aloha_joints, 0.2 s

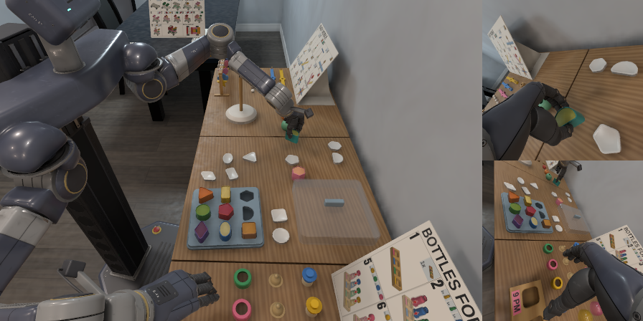R joints 85 80 -63 94 110 -93 -48, 400 -360 213, 0 0 -100, 50 86 0, 96, tips 15 -12 123, 21 106 124, 4 106 125, -13 107 122, -28 104 102. L joints 48 100 -110 83 65 -78 106, 559 376 92, 0 0 -100, -43 -90 0, 27, tips 15 -25 124, 24 -67 125, 7 -67 125, -10 -41 57, -22 -41 52. Torso joints 483. Camera 564 -514 759, -17 71 -68, 97 22 -2
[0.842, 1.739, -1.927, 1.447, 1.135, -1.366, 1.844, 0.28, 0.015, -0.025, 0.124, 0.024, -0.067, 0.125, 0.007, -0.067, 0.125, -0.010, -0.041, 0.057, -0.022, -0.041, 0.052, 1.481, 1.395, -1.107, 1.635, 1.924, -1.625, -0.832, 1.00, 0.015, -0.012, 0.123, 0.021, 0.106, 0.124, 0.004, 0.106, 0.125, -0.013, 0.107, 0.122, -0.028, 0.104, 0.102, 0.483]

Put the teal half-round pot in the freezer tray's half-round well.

[0.839, 1.745, -1.876, 1.538, 1.114, -1.408, 1.844, 0.13, 0.017, -0.043, 0.119, 0.023, -0.057, 0.123, 0.006, -0.059, 0.122, -0.011, -0.042, 0.057, -0.021, -0.041, 0.051, 1.478, 1.402, -1.101, 1.632, 1.930, -1.628, -0.828, 1.00, 0.015, -0.012, 0.123, 0.021, 0.106, 0.124, 0.004, 0.106, 0.125, -0.013, 0.107, 0.122, -0.028, 0.104, 0.102, 0.480]
